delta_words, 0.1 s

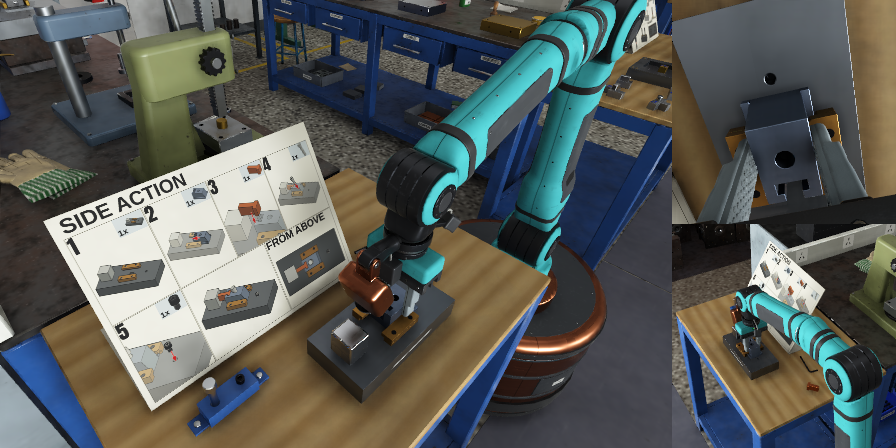R 112 533 454, 0 100 0, 71 1 -71, 40. Base. Camera 603, 2 64 77, 100 -3 0

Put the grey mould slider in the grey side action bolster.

R left 14 up 1 near 15 tipaway 0 close 12 B500500500
